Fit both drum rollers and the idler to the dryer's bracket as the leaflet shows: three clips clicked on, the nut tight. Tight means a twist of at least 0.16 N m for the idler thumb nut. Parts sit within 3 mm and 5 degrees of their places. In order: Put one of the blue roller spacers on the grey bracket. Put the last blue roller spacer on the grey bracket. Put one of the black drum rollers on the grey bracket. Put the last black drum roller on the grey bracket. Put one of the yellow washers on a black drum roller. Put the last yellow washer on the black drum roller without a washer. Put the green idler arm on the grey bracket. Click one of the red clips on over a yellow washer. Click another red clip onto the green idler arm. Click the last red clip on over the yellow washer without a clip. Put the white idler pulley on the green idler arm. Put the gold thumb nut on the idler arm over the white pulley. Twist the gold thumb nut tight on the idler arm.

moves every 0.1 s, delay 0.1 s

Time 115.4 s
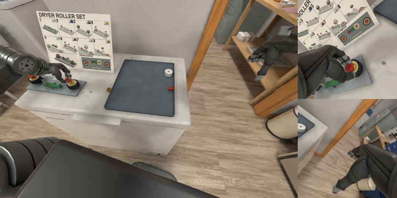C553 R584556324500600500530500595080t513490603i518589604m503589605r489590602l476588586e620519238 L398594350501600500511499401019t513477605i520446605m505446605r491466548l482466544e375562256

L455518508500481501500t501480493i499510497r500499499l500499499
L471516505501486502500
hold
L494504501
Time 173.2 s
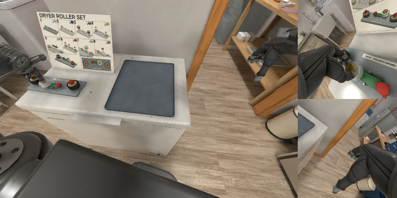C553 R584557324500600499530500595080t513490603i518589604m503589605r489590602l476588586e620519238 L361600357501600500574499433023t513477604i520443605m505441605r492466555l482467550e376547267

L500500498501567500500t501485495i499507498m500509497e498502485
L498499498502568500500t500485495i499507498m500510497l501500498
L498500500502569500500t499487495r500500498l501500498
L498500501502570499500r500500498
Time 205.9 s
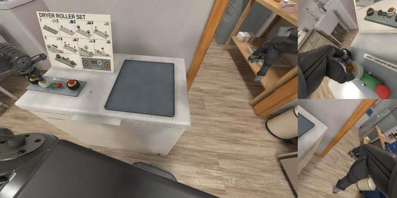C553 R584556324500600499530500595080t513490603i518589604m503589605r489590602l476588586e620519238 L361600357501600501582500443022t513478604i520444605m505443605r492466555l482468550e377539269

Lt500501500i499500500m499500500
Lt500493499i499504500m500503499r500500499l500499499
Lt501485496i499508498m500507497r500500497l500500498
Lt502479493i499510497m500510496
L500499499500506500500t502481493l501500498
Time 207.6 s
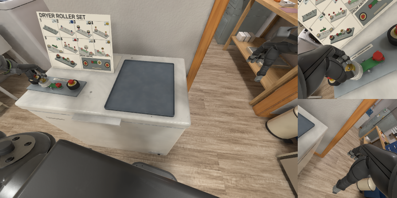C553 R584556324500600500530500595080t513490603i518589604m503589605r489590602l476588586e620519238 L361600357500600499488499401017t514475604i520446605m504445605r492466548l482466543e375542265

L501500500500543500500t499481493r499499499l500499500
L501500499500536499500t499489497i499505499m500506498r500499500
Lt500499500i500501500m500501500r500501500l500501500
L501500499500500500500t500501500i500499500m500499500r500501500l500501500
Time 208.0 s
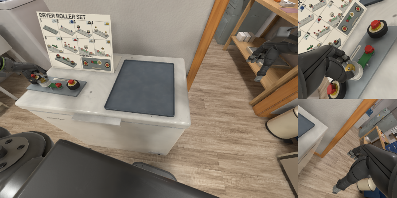C553 R584556324500600500530500595080t513490603i518589604m503589605r489590602l476588586e620519238 L360600357500600500445500416017t514475604i520446605m504445605r492465547l482465543e377548273

L501500498499471500500t500501500i500498500m500498500
L500500498499449500500t500501500i500497500m500497500
L501498498500438500500t500502500i500497500m500497500
L502496499501435500500t499505500i500495500m500495500r500500502l501500501e499471475
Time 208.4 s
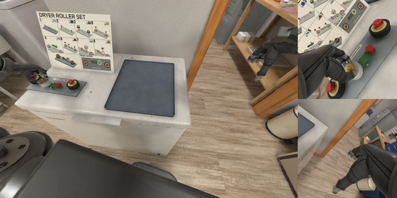C553 R584556324500600499530500595080t513490603i518589604m503589605r489590602l476588586e620519238 L360601357500600498461498408022t515477604i521443605m504442605r492466548l482466543e376546269

L503496500502436500500i499495500m501496500r500499504l501501504e501475488
L503497501503437500500t498504500i499495500m501498500r500500504
L502497501503434501500i500499500
L501497501503432502500t499499500i500501500m500501500r500501504l500500504
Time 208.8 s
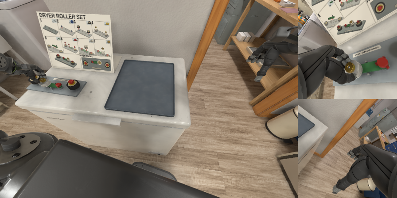C553 R584556324500600499530500595080t513490603i518589604m503589605r489590602l476588586e620519238 L361601357501600497532497405032t514482604i520437605m505438605r492466551l482467546e376538264

L500496501503447502500t500495500i500508500m500505500r500500504
Lt500496500i500505500r500500503
L499497499501488502500t500496500i500505500m500505500
L500499498500499501500t500497500i500504500m500505500
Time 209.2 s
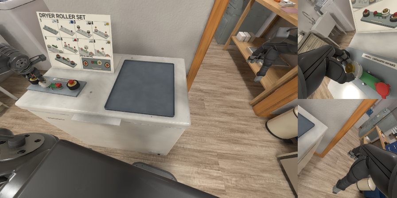C553 R584556324500600499530500595080t513490603i518589604m503589605r489590602l476588586e620519238 L361600357501600501580499440025t513479604i520442605m505442605r492466555l482467550e377539268

L500499498499511500500t500497500
L501500499499524500500t500498500i500501500m500501500
L500500499500534500500t501490498i499504499m500504498r500500498l500500498
L500500498501539500500t501482494i499508497m500508496
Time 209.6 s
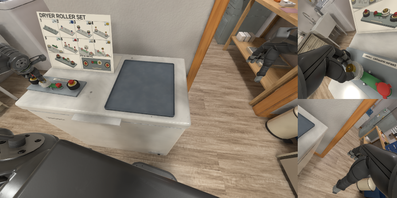C553 R584556324500600499530500595080t513490603i518589604m503589605r489590602l476588586e620519238 L361600357501600500575499434021t513478604i520445605m505444606r492466556l482467550e377539268

L500499498501541500500t501480493i499509497m500510496r500500497l501500498
L500499498501542500500t500479493i499511497m500511496l501500498
L500499499501542500500t500480493i498511497m499512496r500500498
L500499499501542500500r500500498l500500498
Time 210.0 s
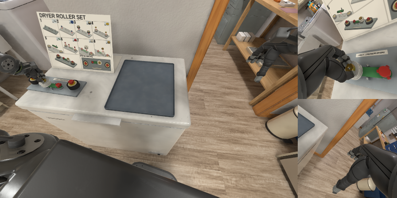C553 R584556324500600499530500595080t513490603i518589604m503589605r489590602l476588586e620519238 L361601357501600499539499408017t514475604i520446605m506444605r492466553l483467548e376536264

L499499500501541500500t500481493i498510497m499511496r500500498l500500498
L499500500501542500500t500483494i499509497m500510496r500500498
L500500500501542500500t500484494i499508497m501509496r500500498l500500498
L501500499501542500500t498484495i499508498m501508497r500500498
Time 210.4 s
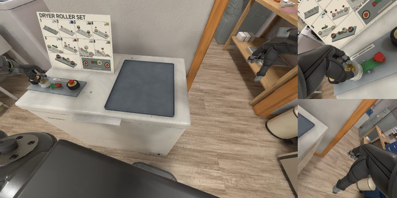C553 R584556324500600499530500595080t513490603i518589604m503589605r489590602l476588586e620519238 L360601357500600499494499400017t515475604i520446605m504446605r492466550l482467545e376541264

L501500499501542500500t496484495r500499498l500499499
L502500499501542499500t494482494i498510497m500509497l500499499
L502500499500533499500t493483494
L501499499500490500500t492483494m500508497r499499499l500499499
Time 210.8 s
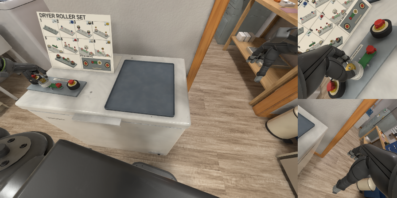C553 R584556324500600499530500595080t513490603i518589604m503589605r489590602l476588586e620519238 L360601357500600500451500413018t518475604i520444606m505446605r492466548l482466544e377547271

hold
hold
hold
hold
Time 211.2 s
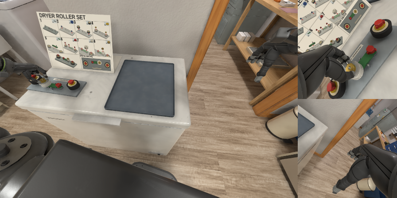C553 R584556324500600500530500595080t513490603i518589604m503589605r489590602l476588586e620519238 L360601357499600500457500410018t513475604i519445605m505446605r491465547l482465543e376546270

L501499499500498500500t499490497i500506498m500505498r500499500
L501499498500495499500t500499500i500501500m500501500r500499500
L501499498500483499500t500501500i500499500m500499500r500501500
L500500499499470500500t500501500i499498500m500498500r500501500
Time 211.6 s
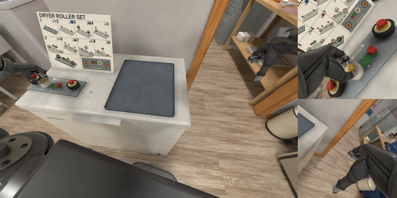C553 R584556324500600499530500595080t513490603i518589604m503589605r489590602l476588586e620519238 L360601357500600500460500408019t513477604i520445605m505445605r491464547l482465543e376545269

L500500499500460500500t500501500i499498500m500498500
L501499500501458500500t501495499i500503499m501503499r500501508l501502507
L502498500502470500500t502483495i500510498m500509497r500501506l501502506
Lt503472490i499515496m500514495r500500502l500500502
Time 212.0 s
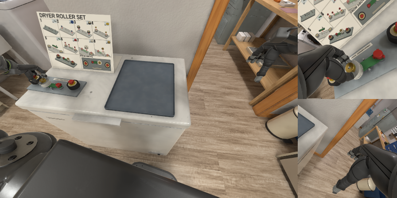C553 R584556324500600499530500595080t513490603i518589604m503589605r489590602l476588586e620519238 L360601357500600499497499400022t512478604i519443605m505444605r492466549l482466544e376540264

Lt504470487i498515495m499515493r500500498l500500498
hold
L501498499500500500500t505471487r500500498l501499498
Li497515495r500500498l501499498
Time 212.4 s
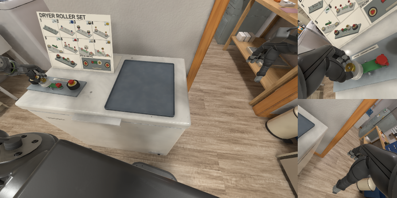C553 R584556324500600499530500595080t513490603i518589604m503589605r489590602l476588586e620519238 L360601357500600500511500401017t511475604i521445605m504445605r492466551l482467546e376538264

Lt505472488r500499498
Lt505473488m501514494r500499498l500500498
L501498499500502500500t505475490i498514496m501513495
L501498499500506500500t505476491i498513496m500512495l500499499
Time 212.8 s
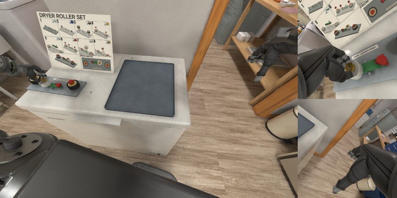C553 R584556324500600499530500595080t513490603i518589604m503589605r489590602l476588586e620519238 L360601357500600500511500401017t511474604i520445605m505445605r492465548l482466544e376538264

L501498499500509500500t505477491r500499499
L501498499500511500500t504479492i497512496m500511495l500499500
L501498499500512500500t504481493i497511496m501510496
L501499499500513500500m501509496r500499499
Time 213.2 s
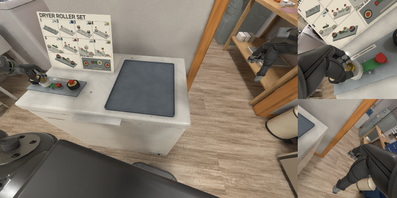C553 R584556324500600499530500595080t513490603i518589604m503589605r489590602l476588586e620519238 L361601357500600500501500400017t513475604i521444606m504446605r492465547l482465543e376539264

L501499498500513500500t502481493
L501499498500513500500t501479492i498513496m500510496
L501499498500512500500t501476490i498515495m500512495
L502499499500512500500t500474489
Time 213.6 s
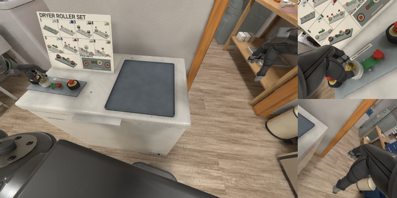C553 R584556324500600499530500595080t513490603i518589604m503589605r489590602l476588586e620519238 L360601357500600499487499401018t515475604i520444605m505446605r492464547l482465543e376541265

L502498499500512500500i498516495
L502498498500513500500
L502499498500513500500
L502499498500513500500t498474489
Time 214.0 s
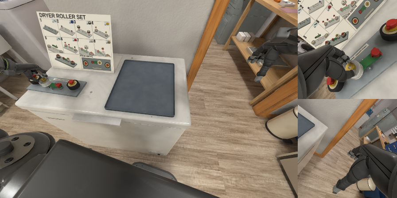C553 R584556324500600499530500595080t513490603i518589604m503589605r489590602l476588586e620519238 L361601357500600500474500404017t517475604i520444605m505446605r492464547l482465543e376543266

L502499498500512500500t496475490i498515495
L502499498500509500500
L502499498500507500500
L501498498500498500500t494476490
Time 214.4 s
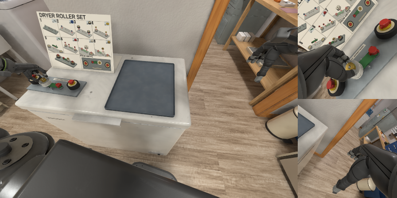C553 R584556324500600499530500595080t513490603i518589604m503589605r489590602l476588586e621519238 L361601357500600500463500407017t518474604i519444605m505447605r492464547l482465543e377545269

hold
L501498498500496500500t493476490
hold
Lt492476490
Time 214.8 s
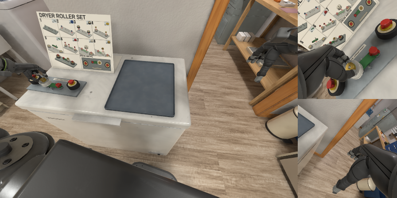C553 R584556324500600499530500595080t513490603i518589604m503589605r489590602l476588586e620519238 L360601357500600500465500406017t518474604i519444605m505447605r492464547l482465543e376545268

L501499498500502501500
L501499498500505501500t491477490i500514495m500510495
L501498498500507501500m500510496
L502498498500508500500t497479491m500509496
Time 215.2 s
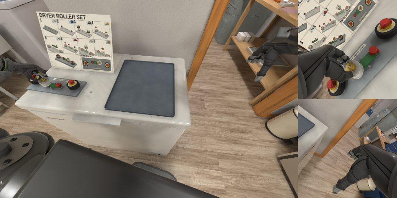C553 R584556324500600499530500595080t513490603i518589604m503589605r489590602l476588586e620519238 L360601357500600500463500407016t509474604i520444605m505447605r492464547l482465543e376545269

L502498498500507500500t501480493
hold
hold
L502498498500502500500
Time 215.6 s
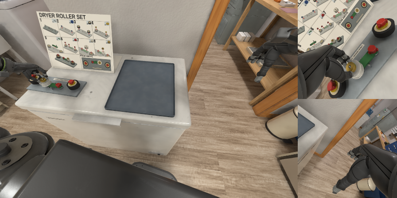C553 R584556324500600499530500595080t513490603i518589604m503589605r489590602l476588586e621519238 L360601357500600500458500409015t509474604i520444605m505448604r492464547l482465543e377546270

Lt502481493i498513496m500507497
hold
Lt502482493
L501498498500500500500
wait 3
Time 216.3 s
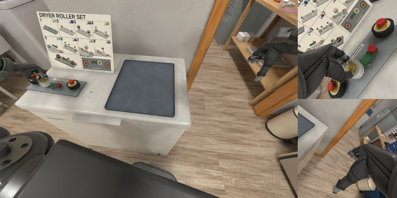C553 R584556324500600499530500595080t513490603i518589604m503589605r489590602l476588586e620519238 L360601357500600500457500410016t510474604i520444605m505448605r492464547l482465543e377546270

L502498498500494500500t502484495i498512497m500505498
L503498498500486500500t501493498i499505499m500502499
L504498498500475500500t500501500i501500500m500499500
L504498498500466500500t500501500i500499500m500499500
L504498498500460500500t501501500i500498500m500498500
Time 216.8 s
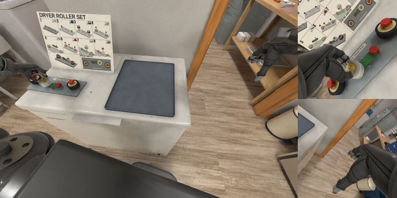C553 R584556324501600499530500595080t513490603i518589604m503589605r489590602l476588586e621519238 L360601357500600499469499405018t510475604i520443605m505447605r492464547l482465543e376544268

L504498499501459500500t504494499i499503499m500502499r500502509l500502507
L503498500502471500500t505481495i499510498m500509497r500502507l500502505
L503498501502485500500t507470488i498516495m500515494r500501503l500501502
Lt508467485i498517494m500517492r500500498l501500498
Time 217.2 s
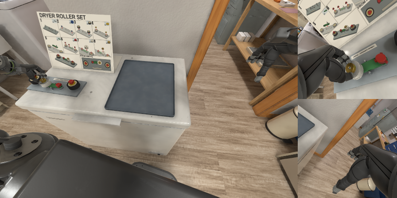C553 R584556324500600499530500595080t513490603i518589604m503589605r489590602l476588586e620519238 L361601357500600499510499401019t508476604i520444605m505445605r492466553l482467548e376538264

Lt510468485i497517494
Li497517494m499517492r500500498l501499498
Lt512470486r500500498
Lr500500498l500500498
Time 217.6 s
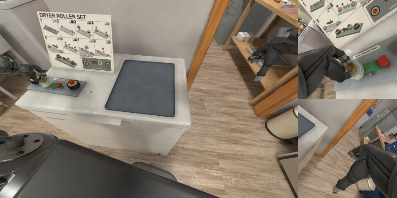C553 R584556324501600499530500595080t513490603i518589604m503589605r489590602l476588586e621519238 L361601358500600500515500401015t506472603i520445605m507446605r492466551l483466545e377537264

hold
L503499498500502500500t513472487i498516494m498516492r499499498l500500498
L503499498500506500500t513473488i498515495l500499499
L503499498500509500500m498515493
L503499499500511499500m499513494r500499499
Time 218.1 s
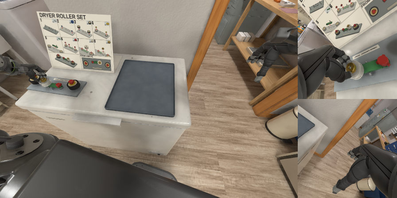C553 R584556324501600499530500595080t513490603i518589604m503589605r489590602l476588586e621519238 L361601357499600500511500401014t507473603i520444605m505447605r491465548l482466543e377537264

L503499499500512499500t513474488l500499500
L503499499499513500500t512475489m501510495r500499499
L504499499500513500500
L504499499500513500500t510476490
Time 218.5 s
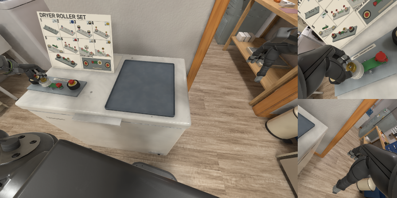C553 R584556324501600499530500595080t513490603i518589604m503589605r489590602l476588586e621519238 L360601357500600500498500400014t509473604i520443606m504449604r491464547l482465543e377539264

L505499499500513500500
L505499499500513500500
L505499499500513500500
L505499499499513499500
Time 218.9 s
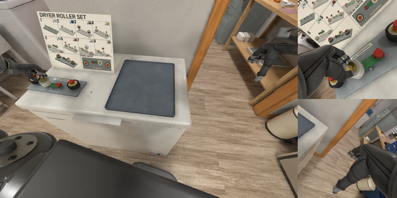C553 R584556324501600499530500595080t513490603i518589604m503589605r489590602l476588586e621519238 L360601357499600500484500401015t512473604i520443606m504449604r491464547l482465543e377541265

L506499499499513499500t505476490m500508496
L506500499500513499500
L506500499500513500500
L506500498500513500500
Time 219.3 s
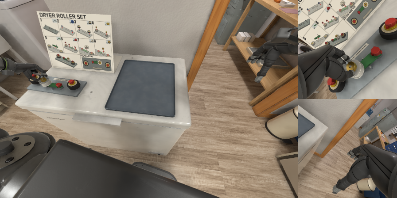C553 R585556324501600499530500595080t513490603i518589604m503589605r489590602l476588586e621519238 L360601357500600500470500404014t513473604i520443606m504450604r491464547l482465543e377544267

L506500498500513500500t503475489i498518494
L506500498500513499500t502474489
L506500498500512499500
L506500498499510500500t500473488i498519493
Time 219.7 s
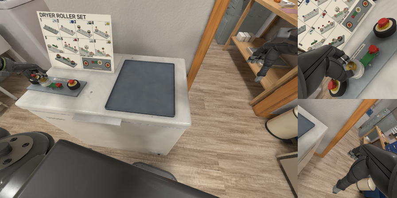C553 R585556324501600499530500595080t513490603i518589604m503589605r489590602l476588586e621519238 L360601358500600500458500409014t515473604i520443606m503451603r491464547l482465543e377545269

L507500498499508500500
L507499498499506500500t498474488m501506497
L502498498500500500500
hold
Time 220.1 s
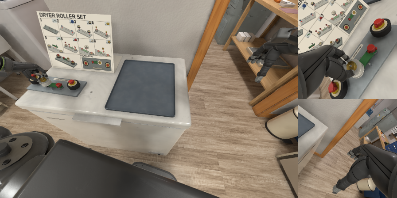C553 R585556324501600499530500595080t513490603i518589604m503589605r489590602l476588586e621519238 L360600358499600500452500413013t515473604i520443606m503452603r491464547l482465543e378546271

Lt497474489m501505498
hold
hold
Lt498476489
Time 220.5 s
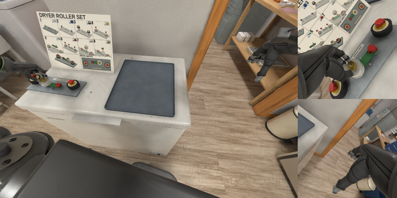C553 R584556324500600499530500595080t513490603i518589604m503589605r489590602l476588586e621519238 L360600358499600500453500411013t513472604i520442606m504452604r491464547l482465543e377546271

L503499498500499500500t498484494i499513497m500503499
L504500497500492499500t500496499i500503500m500501500
L505501496499485499500t500501500i500499500m500499500
L505501495499480499500i500499500m500498500
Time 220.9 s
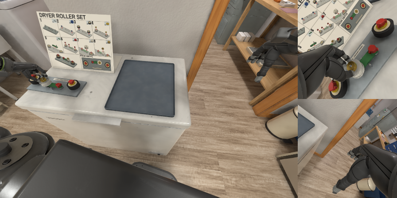C553 R584556324500600499530500595080t513490603i518589604m503589605r489590602l476588586e621519238 L360600358500600500458500409015t512473604i520442606m504451604r491464547l482465543e377546271

L505501496499479499500t501500500
L505500497500480499500
L505500498500483500500t501503499i499496499m501496500
L505500498500488500500t501511500i499490499m501487501r500502502l500502502
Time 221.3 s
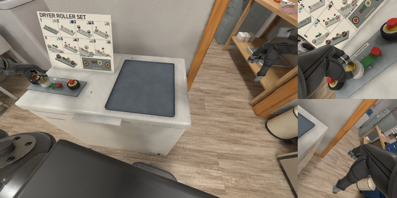C553 R584556324501600499530500595080t513490603i518589604m503589605r489590602l476588586e621519238 L360601357500600500479500402018t512475604i520440606m503449604r491464547l482465543e376543266

L504499499500493500500t501515500i499487499m501483501r500503503l500501502
Lt500510500i500493500m502484500r500501505l500502504
Lt500504500i501500500m502494500r500500503
L500499499i501505500m501501500r500500502
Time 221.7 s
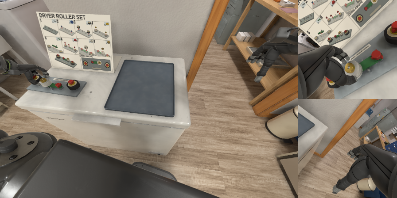C553 R584556324500600499530500595080t513490603i518589604m503589605r489590602l476588586e620519238 L361601357500600499487499401046t513488604i519429605m505431605r492466551l482467546e376541265

L500497499t500499500r500500502l501500501
L501492498m500503500l501500501
L502486498r500500502l501500501
L502479498r500500502l500500501
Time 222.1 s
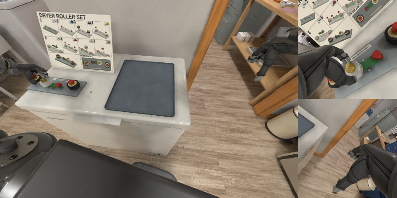C553 R584556324500600499530500595080t513490603i518589604m503589605r489590602l476588586e620519238 L361600357500600499488499401042t513487604i520434605m505434605r492466553l482467548e376541265

L501477499l500500502
L500483499
hold
hold
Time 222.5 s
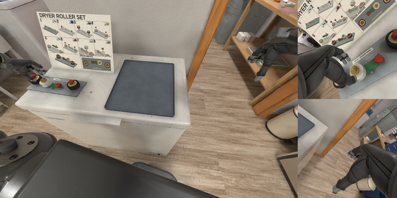C553 R584556324500600499530500595080t513490603i518589604m503589605r489590602l476588586e620519238 L361594357500600499488499401041t513487604i520434605m505434605r492466555l482467550e376540264

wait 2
L501497499
L501495499
L500497499500501500500
L499500499500503500500
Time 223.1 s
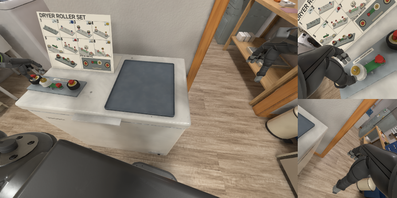C553 R584556324500600499530500595080t513490603i518589604m503589605r489590602l476588586e620519238 L361593357500600499488499401041t513487604i520434605m505434605r492466555l482467550e376539264

L499502500500504500500
L500504500501505500500
L500509500
L501514499
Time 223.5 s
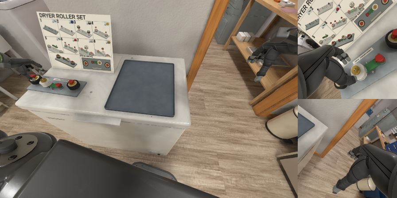C553 R584556324500600499530500595080t513490603i518589604m503589605r489590602l476588586e620519238 L361594357500600499484500401041t513487604i520434605m505434605r492466555l482467550e376540264

L501516499500501500500
L500514499
L500510499
hold
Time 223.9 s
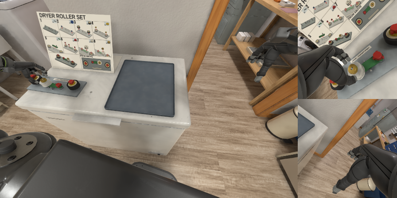C553 R584556324500600499530500595080t513490603i518589604m503589605r489590602l476588586e620519238 L361599357500600500482500402041t513487604i520434605m505434605r492466555l482467550e376541265

hold
hold
hold
L501500498t500495500i500505500m500505500
L502502498t500489500i500511500m500511500
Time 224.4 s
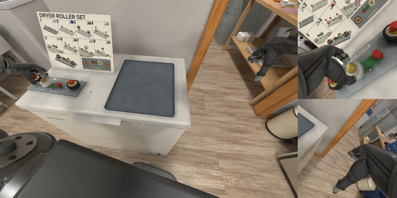C553 R584556324500600499530500595080t513490603i518589604m503589605r489590602l476588586e620519238 L361600357500600500482500402041t513487604i520434605m505434605r492466555l482467550e376542266

Lt500489500i500512500m500511500
Lt500498500i500503500m500502500
Lt500496499i499501499m500502499l500500499
Lt501491498i499503499m500504499r500500498l500500498
Lt501487497i499506499m500506498l501500498
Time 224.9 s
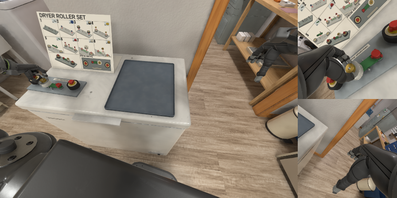C553 R584556324500600499530500595080t513490603i518589604m503589605r489590602l476588586e620519238 L361601357500600500482500402023t513478604i520443605m505443605r492466555l482467550e376542265

L500499498t501489497r500500498l501500498
Lt500491498r500500498l501499498
Lt500493498i500504499m500505499r500500498
L500499498r500500498l500500498
Lt500495499i500503499m500503499l500500499
Lt500498500i499501500m500501500r500500501
